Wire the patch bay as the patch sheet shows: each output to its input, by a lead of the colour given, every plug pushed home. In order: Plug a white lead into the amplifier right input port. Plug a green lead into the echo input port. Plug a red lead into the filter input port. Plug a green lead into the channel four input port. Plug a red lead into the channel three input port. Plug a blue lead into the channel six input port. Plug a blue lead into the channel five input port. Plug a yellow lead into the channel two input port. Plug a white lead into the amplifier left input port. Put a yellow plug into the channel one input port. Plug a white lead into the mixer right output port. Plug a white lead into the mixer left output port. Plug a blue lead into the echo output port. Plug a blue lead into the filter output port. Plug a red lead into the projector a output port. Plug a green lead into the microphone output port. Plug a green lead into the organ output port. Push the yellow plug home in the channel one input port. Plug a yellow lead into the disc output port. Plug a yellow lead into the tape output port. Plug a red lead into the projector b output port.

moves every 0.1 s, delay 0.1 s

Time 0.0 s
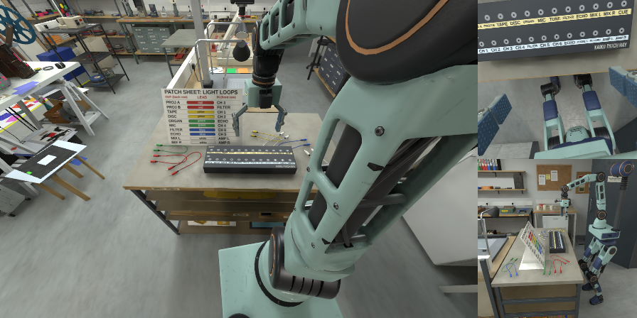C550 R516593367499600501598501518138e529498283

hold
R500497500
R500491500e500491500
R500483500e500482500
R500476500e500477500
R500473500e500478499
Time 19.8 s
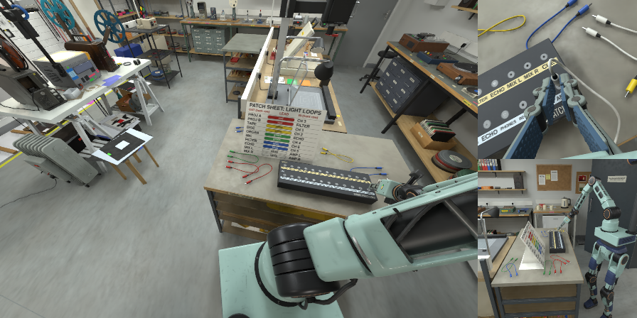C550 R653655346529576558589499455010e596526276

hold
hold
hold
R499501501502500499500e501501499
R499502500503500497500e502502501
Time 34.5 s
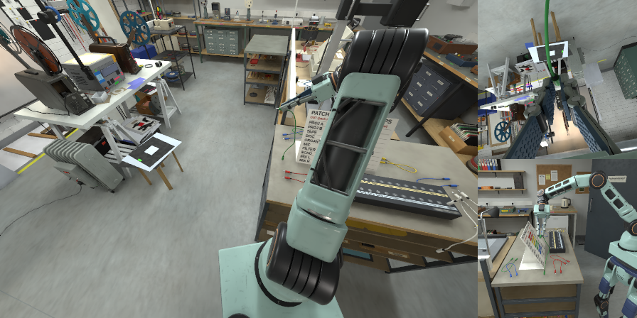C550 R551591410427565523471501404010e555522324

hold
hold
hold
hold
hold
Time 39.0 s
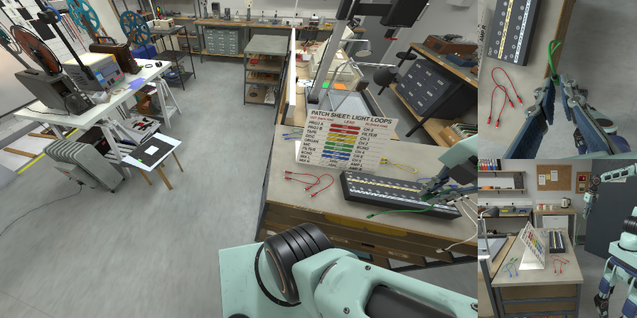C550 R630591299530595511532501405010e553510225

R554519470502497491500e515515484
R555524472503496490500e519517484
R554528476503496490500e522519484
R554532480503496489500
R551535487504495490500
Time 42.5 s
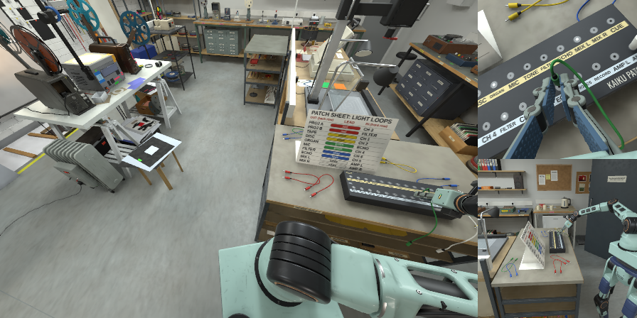C550 R699655336529577557589500455010e615572243

hold
R499501499501500498500
R499502499502500497500
R499503499502500497500
R499504500
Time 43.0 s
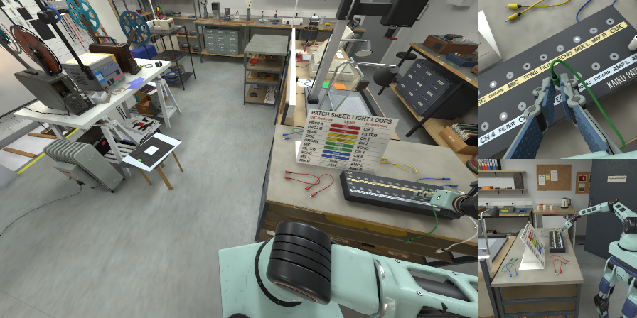C550 R699656336531575558589498455010e615572241

R500506500
R500506500
R500505500
hold
hold
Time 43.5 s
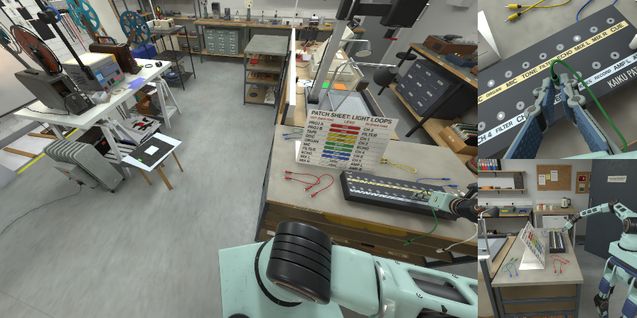C550 R699657336532574559589497455010e615574240

hold
R500504500
R500500500
R499497500
hold
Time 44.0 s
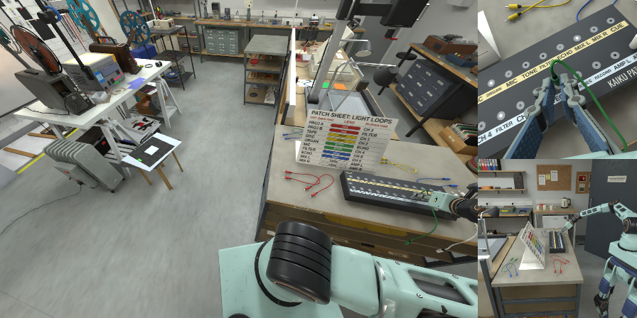C550 R699657336532574559589497455010e614573240

R500499500
R500504500
R500506500
R500504500
hold
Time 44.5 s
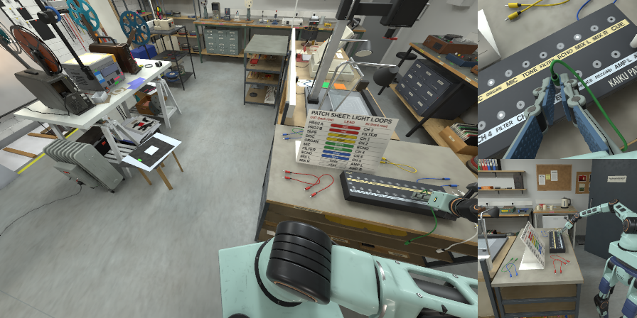C550 R699658336532574559589497455010e615573240

hold
hold
R500507500
R500512501
R500515500
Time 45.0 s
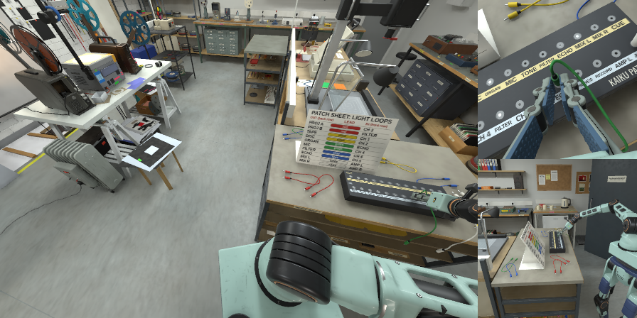C550 R699659336532574559589497455010e615575240

R500515500
R500515500
hold
hold
R500505500
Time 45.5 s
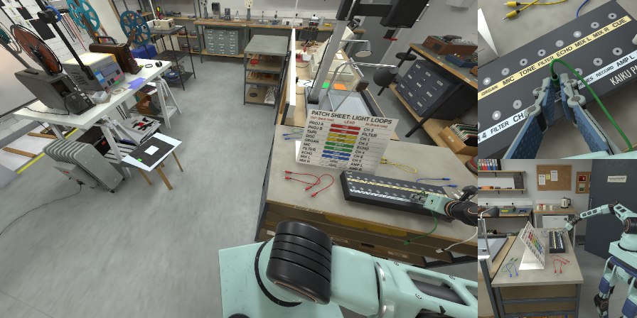C549 R699660336533573560589497455010e616576240

R499500500
R499499500
R499499500499500501514
R499500500499500500511
hold
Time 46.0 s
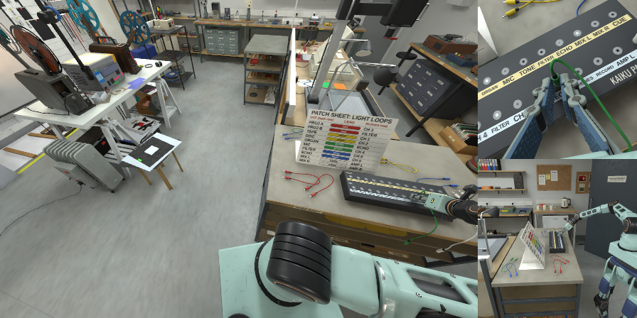C550 R698660336532574559589497455021e615574241

hold
R500498499
R497491493
R492482486
R488474479
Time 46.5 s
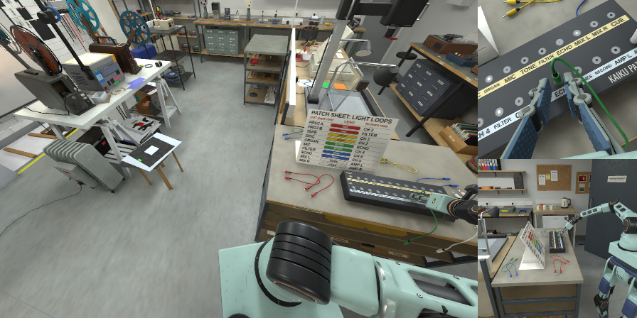C550 R697657333532575558589497455021e613571237

R486470474
R484468470
R483469471500499501500
R489480482
hold
